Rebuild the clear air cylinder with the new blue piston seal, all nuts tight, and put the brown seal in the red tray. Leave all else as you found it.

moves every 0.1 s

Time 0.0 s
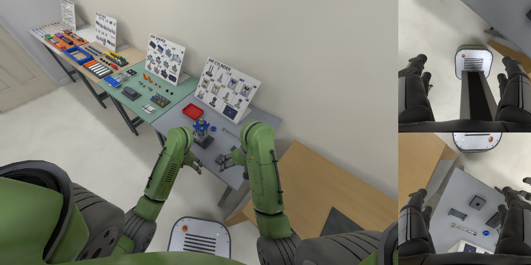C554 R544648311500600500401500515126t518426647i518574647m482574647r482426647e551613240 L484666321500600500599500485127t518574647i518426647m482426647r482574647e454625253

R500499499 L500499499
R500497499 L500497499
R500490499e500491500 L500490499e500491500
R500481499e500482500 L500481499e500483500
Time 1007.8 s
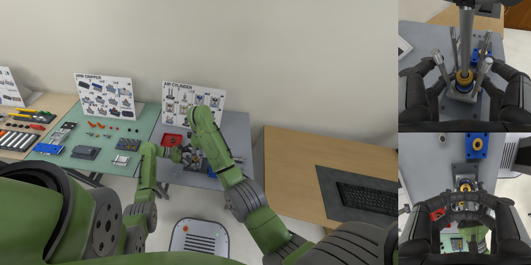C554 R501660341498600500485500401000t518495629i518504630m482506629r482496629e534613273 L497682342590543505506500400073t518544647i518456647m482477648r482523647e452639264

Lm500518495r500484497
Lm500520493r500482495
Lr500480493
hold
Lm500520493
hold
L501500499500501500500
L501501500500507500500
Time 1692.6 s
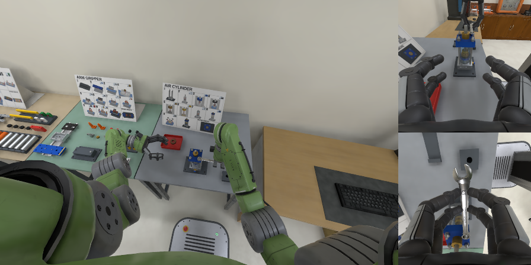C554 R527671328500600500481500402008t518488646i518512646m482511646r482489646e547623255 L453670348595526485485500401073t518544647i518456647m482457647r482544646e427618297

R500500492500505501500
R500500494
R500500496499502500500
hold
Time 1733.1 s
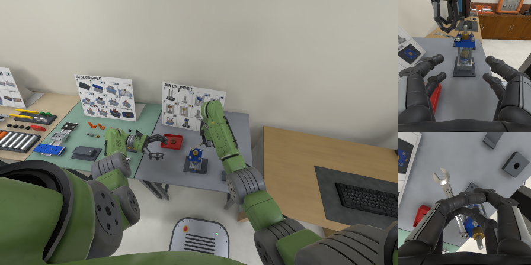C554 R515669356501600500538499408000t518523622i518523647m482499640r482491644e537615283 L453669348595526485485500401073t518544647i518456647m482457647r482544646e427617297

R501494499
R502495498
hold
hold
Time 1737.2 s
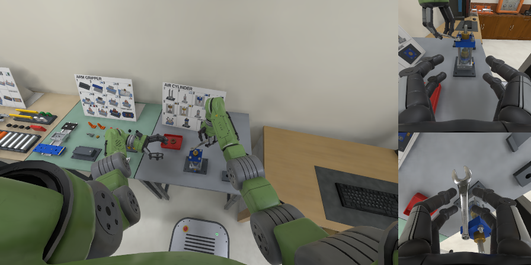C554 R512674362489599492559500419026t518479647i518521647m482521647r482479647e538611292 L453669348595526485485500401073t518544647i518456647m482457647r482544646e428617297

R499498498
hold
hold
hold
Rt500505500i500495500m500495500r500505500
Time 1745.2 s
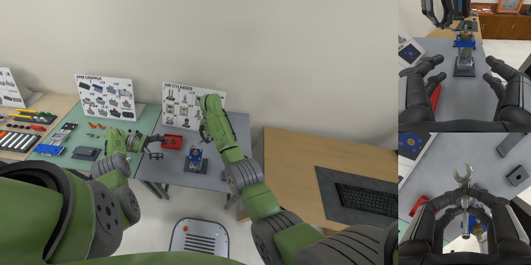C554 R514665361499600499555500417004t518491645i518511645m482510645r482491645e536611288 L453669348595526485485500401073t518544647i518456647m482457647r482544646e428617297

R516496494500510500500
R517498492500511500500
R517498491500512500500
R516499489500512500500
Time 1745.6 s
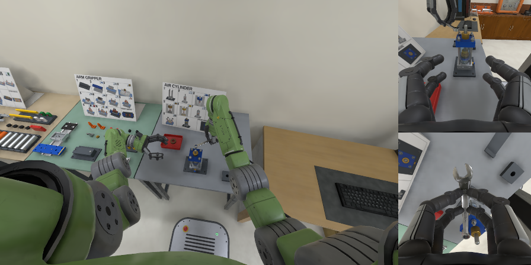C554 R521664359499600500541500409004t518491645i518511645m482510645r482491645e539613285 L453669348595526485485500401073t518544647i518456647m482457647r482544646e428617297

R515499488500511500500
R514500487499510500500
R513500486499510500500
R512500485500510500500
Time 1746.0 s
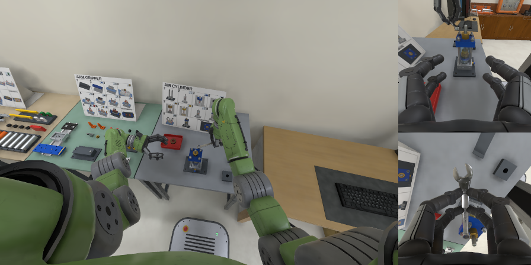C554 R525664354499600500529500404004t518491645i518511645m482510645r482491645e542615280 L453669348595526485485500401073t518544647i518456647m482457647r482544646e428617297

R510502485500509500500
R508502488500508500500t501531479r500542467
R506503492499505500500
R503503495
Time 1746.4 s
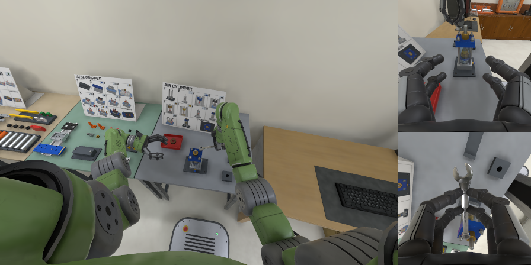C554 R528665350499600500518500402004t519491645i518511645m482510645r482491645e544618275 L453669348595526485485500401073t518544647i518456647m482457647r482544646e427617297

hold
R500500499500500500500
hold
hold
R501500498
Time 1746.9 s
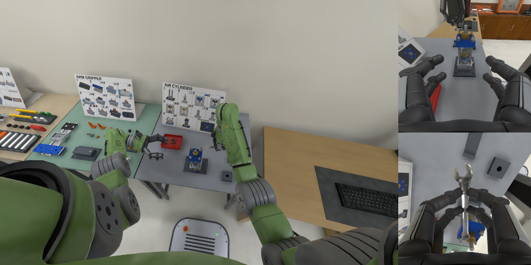C554 R528666350499600500518500402004t519491645i518511645m482510645r482491645e544618275 L453669348595526485485500401073t518544647i518456647m482457647r482544646e428617297

R501502499
R501503499
R500503500
R500504499
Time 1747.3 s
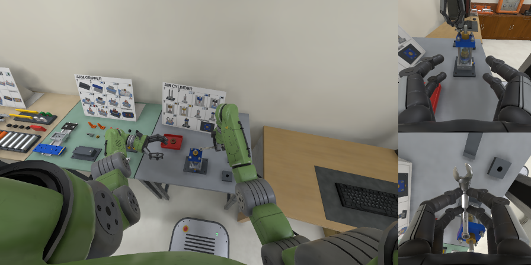C554 R528667350499600500518500402004t519491645i518511645m482510645r482491645e544619275 L453669348595526485485500401073t518544647i518456647m482457647r482544646e428617297

R501503499
R501502498
R501501498
hold
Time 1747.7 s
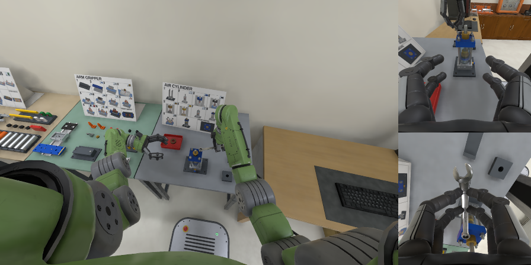C554 R528669350499600500518500402004t519491645i518511645m482510645r482491645e544619275 L453669348595526485485500401073t518544647i518456647m482457647r482544646e428617297

R501500499
hold
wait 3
R500500498
hold
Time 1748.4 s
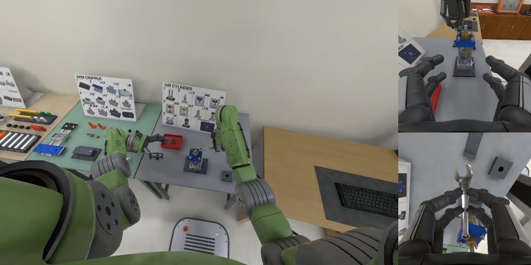C554 R528669350499600500518500402004t519491645i518511645m482510645r482491645e544620275 L453669348595526485485500401073t518544647i518456647m482457647r482544646e428617297

R501501499
hold
R501501499
hold
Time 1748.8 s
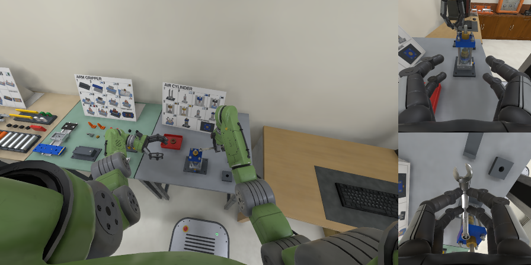C554 R528670350499600500518500402004t519491645i518511645m482510645r482491645e544620275 L453669348595526485485500401073t518544647i518456647m482457647r482544646e427617297

hold
R501500499
R501501498
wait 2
R500500499
hold
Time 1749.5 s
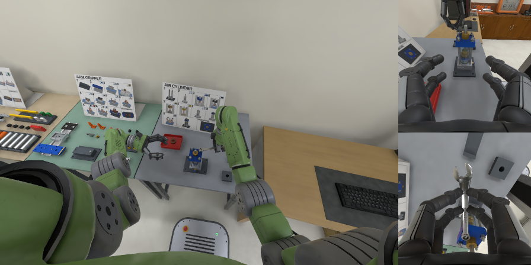C554 R528670350498600500518500402004t519491645i518511645m482510645r482491645e544620275 L453669348595526485485500401073t518544647i518456647m482457647r482544646e427617297

hold
R500498500500498500500t499531480
R500497502501496500500
R499497504501494500500
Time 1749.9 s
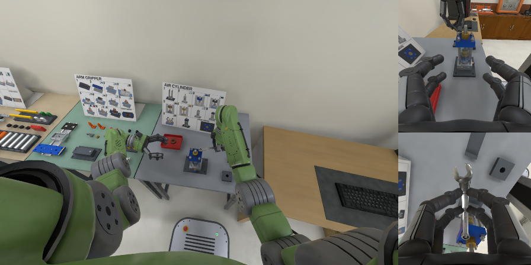C554 R528670351498600500521500402004t518491645i518510645m482510645r482491645e544620275 L453669348595526485485500401073t518544647i518456647m482457647r482544646e427617297

R499497504500494499500
R499497503500494500500
R499498503500495500500
R499499503500495500500
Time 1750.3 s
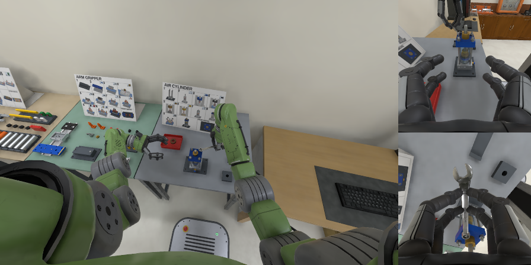C554 R528669352499600499528500404004t518491645i518510645m482510645r482491645e543618277 L453669348595526485485500401073t518544647i518456647m482457647r482544646e427617297

R499499503501495500500
R500499501
hold
hold
hold
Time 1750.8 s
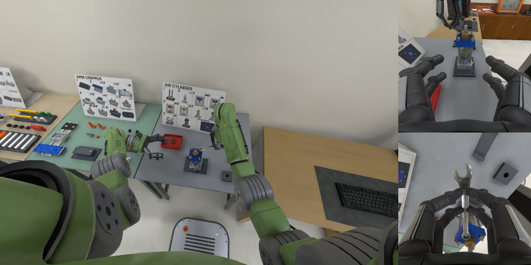C554 R527669353499600500532500405004t518491645i518510645m482510645r482491645e543618278 L453669348595526485485500401073t518544647i518456647m482457647r482544646e428617297

hold
hold
hold
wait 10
R502500499
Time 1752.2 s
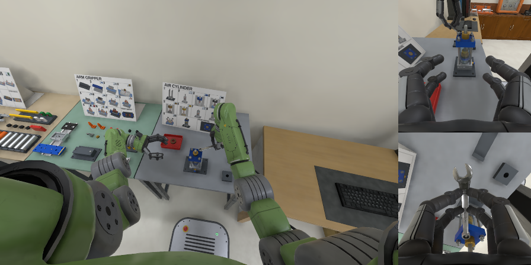C554 R527669353499600500532501405004t518491645i518510645m482510645r482491645e543618278 L453669348595526485485500401073t518544647i518456647m482457647r482544646e428617297

hold
R501500499
R501500499
R501501499
hold
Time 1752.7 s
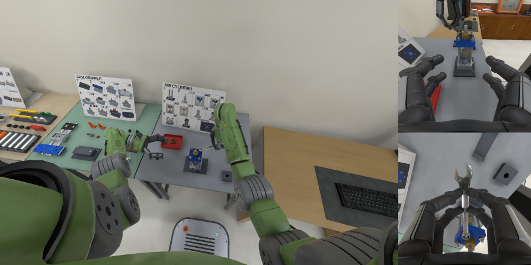C554 R527670354499600500532500405004t518490645i518510645m482510645r482491645e543618278 L453669348595526485485500401073t518544647i518456647m482457647r482544646e428617297

R500500499
R500500499
R501500499
R501500499
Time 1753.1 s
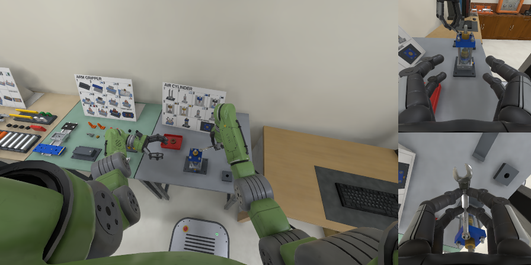C554 R527670354499600500532500405004t518490645i518510645m482510645r482491645e543618278 L453669348595526485485500401073t518544647i518456647m482457647r482544646e427617297

hold
hold
hold
R502499496500503500500
R503499494500505500500
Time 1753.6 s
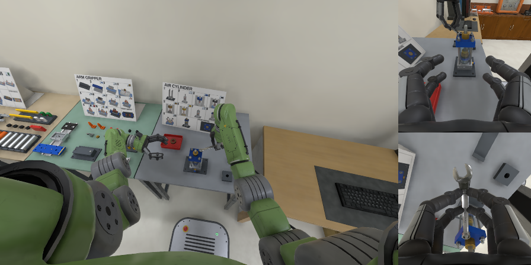C554 R527670353499600500531500405004t518490645i518510645m482510645r482491645e543619278 L453669348595526485485500401073t518544647i518456647m482457647r482544646e428617297

R503499493500507500500
R502499493500507500500
R502500492500507500500
R503500492500507500500
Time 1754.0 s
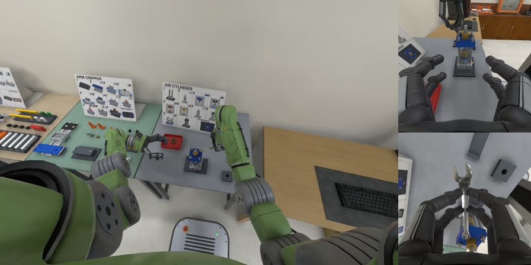C554 R528670351499600500522501402004t518490645i518510645m482510645r482491645e544620276 L453669348595526485485500401073t518544647i518456647m482457647r482544646e428617297

R503500492499508500500
R502500491499508500500
R502500490500507500500
R502500490500507501500t501533479i500457467
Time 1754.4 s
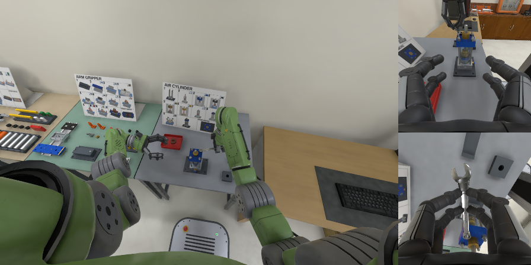C555 R529670348499600500512501401004t518490646i518509645m482510645r482491645e544621273 L453669347595526485485500401073t518544647i518456647m482457647r482544646e428617296

R502500490499508501500
R502500490499508500500
R501500490500508500500
R501501490500508500500
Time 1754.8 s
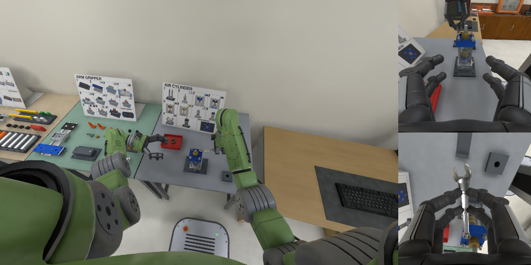C555 R529670346499600500503500400004t518490646i518510645m482510645r482491645e545622270 L453669348595526485485500401073t518544647i518456647m482457647r482544646e428617297

R501501490499508501500
R501500490499507501500
R501500490499507500500
R501501489500508500500
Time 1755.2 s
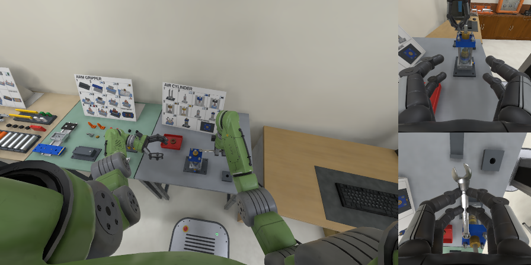C555 R529670343499600501492500400004t518490646i518510645m482510645r482491645e545623268 L453669347595526485485500401073t518544647i518456647m482457647r482544646e428617296

R500501489500508500500
R500500489499508501500
R500500489499508501500
R500501490499508500500
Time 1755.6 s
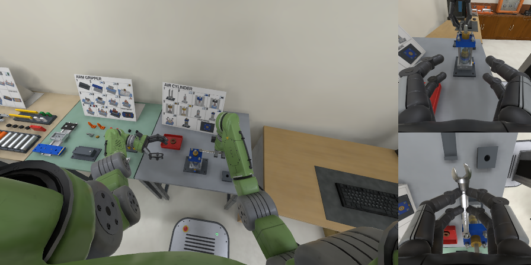C555 R528670341499600501481501402004t518490646i518509645m482510645r482491645e545624266 L453669347595526485485500401073t518544647i518456647m482457647r482544646e428617296

R499501490499508500500
R499501489499508500500
R499501488500507501500
R499500489500507501500
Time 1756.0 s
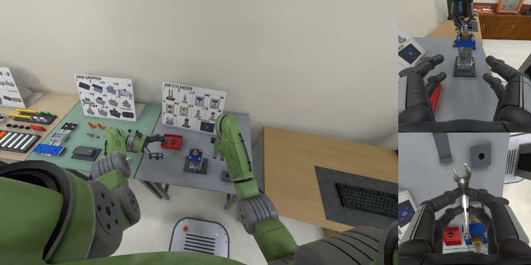C555 R528670338499600501472501404004t518489646i518509645m482510645r482491645e545625263 L453669347595526485485499401073t518544647i518456647m482457647r482544646e428617296

R499501489499508500500
R498501489499508500500
R498501489499508501500
R498501489499507501500t500534477m500457466
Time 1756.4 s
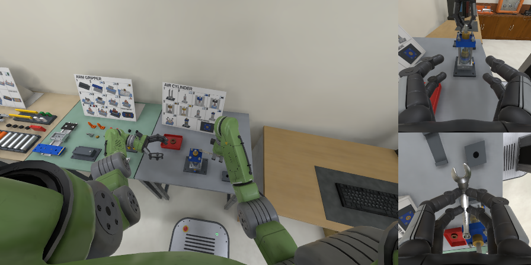C555 R527670336500600501463501407004t518489646i518509645m482509645r482491645e545626261 L453669347595526485485499401073t518544647i518456647m482457647r482544646e428617296

R499501491499505501500
hold
hold
R499501492499503500500
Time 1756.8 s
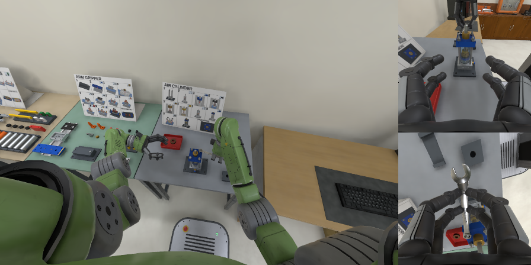C555 R527670335499600501459501409004t518489646i518509645m482510645r482491645e545626261 L453669347595526485485499401073t518544647i518456647m482457647r482544646e427617296

R497501490499506500500
R497501489499507501500i500459468
R497501489500507501500
R496501489500507500500
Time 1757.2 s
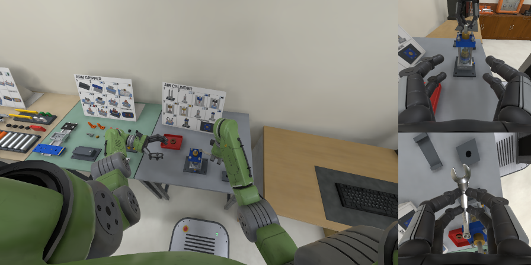C555 R526670333499600501451501413004t518489646i518509645m482509645r482491645e545627259 L453669347595526485485499401073t518544647i518456647m482457647r482544646e427617296

R496501489499508500500
R496501489499508501500
R496501489499507501500
R495501489499507501500
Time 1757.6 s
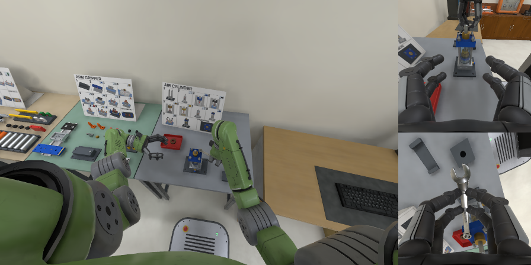C555 R525670331500600502444501417004t518489646i518509645m482510645r482491645e545628258 L453669347595526485485499401073t518544647i518456647m482457647r482544646e427617296

R495501490499507501500
R495501490499507501500
R495502489499507501500
R494502489499508501500
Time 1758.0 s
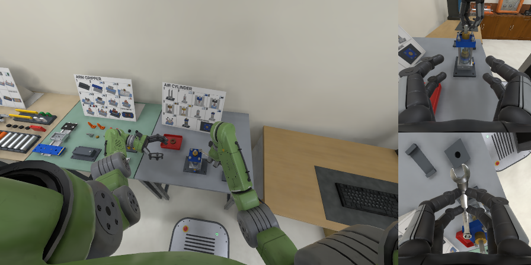C555 R523670329500600502436501423004t518489646i518508645m482509645r482491645e545628256 L453669347595526485485499401073t518544647i518456647m482457647r482544646e427617296

R494501489499507501500
R496501491499505501500i500460470m500457467
hold
hold
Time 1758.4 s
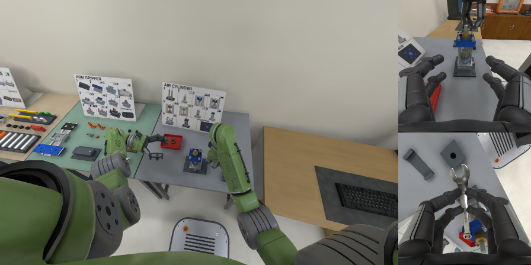C555 R522670328500600502431501428004t518488646i518508645m482510645r482491645e545629256 L453669347595526485485499401073t518544647i518456647m482457647r482544646e427617296

R496502492499503500500
R494502490499505500500
R494502490499506501500
R494502490499506501500
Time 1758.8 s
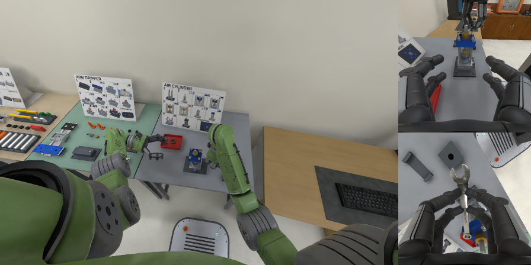C555 R521670327501600502428502430004t518489646i518508645m482509645r482491645e544629255 L453669347595526485485499401073t518544647i518456647m482457647r482544646e427617296

R495502491499505501500
hold
hold
hold
R496502493499502501500
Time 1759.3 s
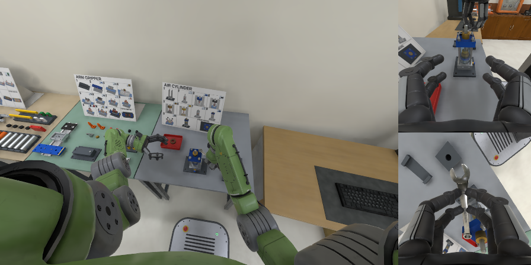C555 R521670327500600502425501434004t518488646i518508645m482509645r482491645e544629255 L453669347595526485485499401073t518544647i518456647m482457647r482544646e427617296

R495502492499504501500
R494502492499505501500
R494502492499505501500t501535476
hold
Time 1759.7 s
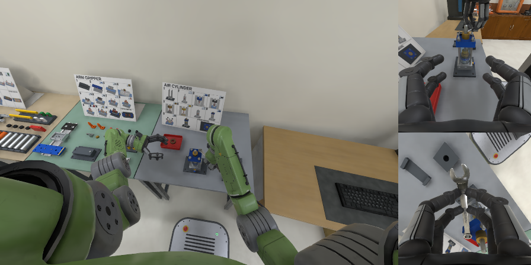C555 R520670326500600502422501437004t518488646i518508645m482510645r482491645e544630255 L453669347595526485485500401073t518544647i518456647m482457647r482544646e427617296

hold
R496502494
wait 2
R495502493499503500500
R494502492499504500500i499461471m499457467r499542466
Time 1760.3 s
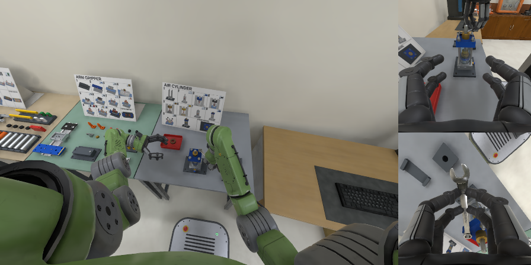C555 R519670326500600502421502439004t518488646i518508645m482510645r482491645e544630255 L453669347595526485485500401073t518544647i518456647m482457647r482544646e427617297

R494501492499504501500
R494501492499504501500
hold
R496502493499502501500
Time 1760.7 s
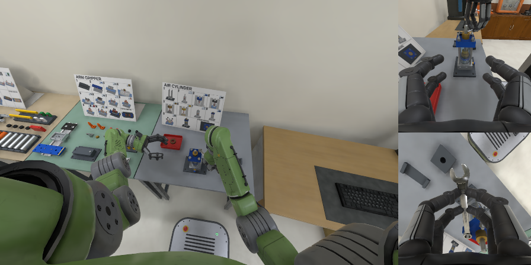C555 R518670325501600502418502442004t518488646i518508645m482509645r482491645e544630254 L453669347595526485485499401073t518544647i518456647m482457647r482544646e427617296

R496502494
hold
hold
R495502493499503501500
R493502492499505501500
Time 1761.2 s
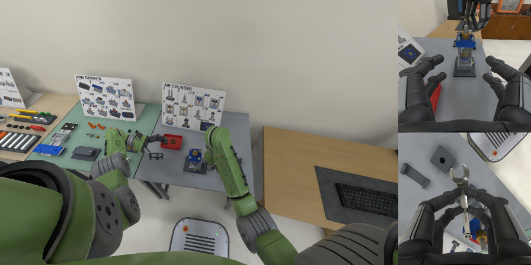C555 R518670325500600502417502444004t518488646i518508644m482509645r482491645e544630254 L453669347595526485485499401073t518544647i518456647m482457647r482544646e427617296

R492502491499506501500t501536475i499461472m499457467r499542466
R492502491499505501500t501536476i500459467m500457466r500543466
R492502491
hold
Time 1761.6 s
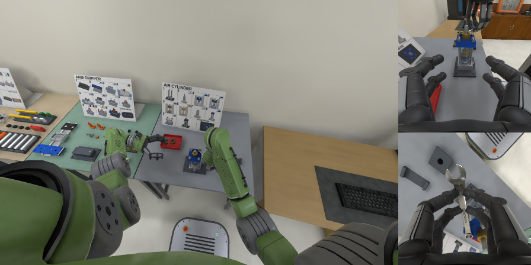C555 R517672324500600502415501448000t518487646i518496639m482503642r482494644e543631253 L453669347595526485485499401073t518544647i518456647m482457647r482544646e426617296

Ri500463470m500459468
R494495494499502500500i500472476m500465472r500539468
hold
hold
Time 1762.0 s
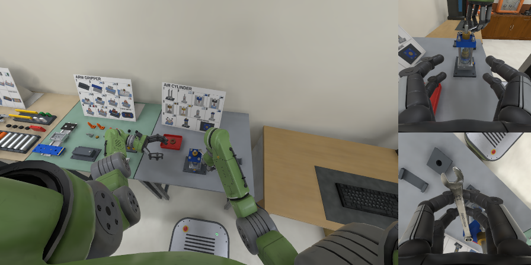C555 R517672323500600501414501448000t518487646i518496639m482503641r482494644e544631253 L453669347595526485485499401073t518544647i518456647m482457647r482544646e426617296

R494496494500500500500
R495497495501499501500e500496500
R497497496501497501500
R498498497502496501500
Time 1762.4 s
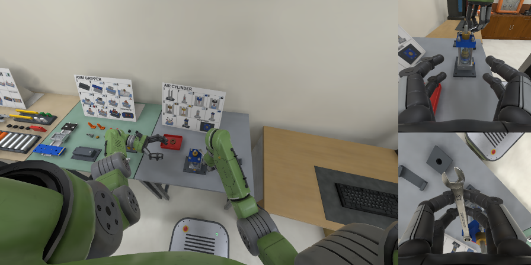C555 R518673324499600502417500445000t518488646i518496640m482503641r482494644e544631252 L453670347595526485485499401073t518544647i518456647m482457647r482544646e427617296

R500500498502496501500
R501500499502495501500
R502501500502495501500t500535477
R503501501503495502500t500497501i500509507m500507505r500495503
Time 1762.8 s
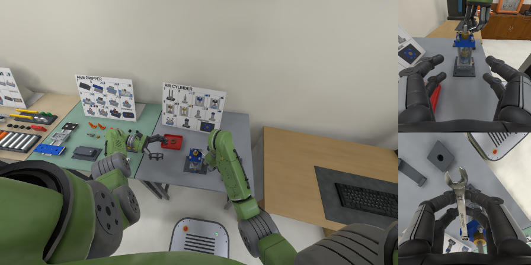C554 R519673325496600505421500439000t519489645i518498640m482503641r482494644e546632252 L453670348595526485485500401073t518544647i518456647m482457647r482544646e427617297

R505501501503495502500i500507507m500504505
R506501501503494502500
R505501501502494502500m500499502
R505501502502495503500t500509497i500489495m500490495r500512495
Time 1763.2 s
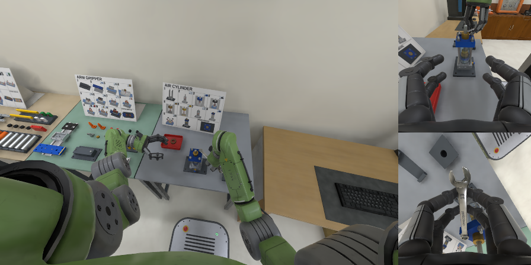C554 R520674326493599508426500432002t519486647i518504647m482506647r482489647e547633251 L453670348595526485485500401073t518544647i518456647m482457647r482544646e427617297

R504501501502496502500t500523489i500470480m500471482r500531482
R504500500502497501500t500532479i500459463m500459465r500544465
Rt500532478i500459462m500459464r500542464
R501499499t500499501i500504502m500504502r500496502
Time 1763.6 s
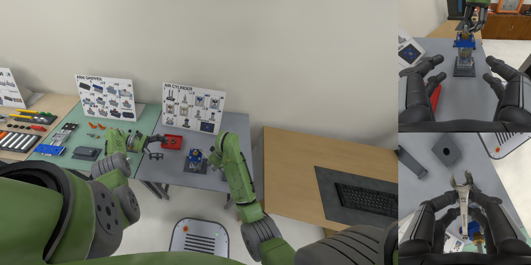C554 R522674327491599509429500430000t519491645i518500644m482503644r482495644e548634249 L453670348595526485485500401073t518544647i518456647m482457647r482544646e427617297

Rt500501502
hold
Rt500504501
Rt500506499
Rt500508496i500489495m500490496r500510496
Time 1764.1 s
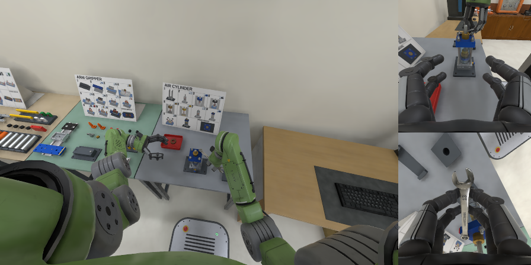C554 R521674327491599509429500430000t519492648i518505647m482507647r482491646e548634250 L453670348595526485485500401073t518544647i518456647m482457647r482544646e427617297

Rt500504497i500493496m500493497r500507497
Rt500499498i500500498m500500499r500501499
Rt500497500i500507500m500505501r500496501
Rt500497501m500506501r500496501
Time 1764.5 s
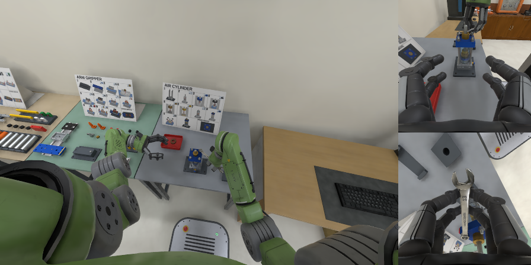C554 R521674327491599509429500430000t519491646i518505646m482507646r482492646e548634250 L453670348595526485485500401073t518544647i518456647m482457647r482544646e427617297

Rt500498501
Rm500503500r500498500
Rm500501500
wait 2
Rt500497500i500503500m500502500r500498500
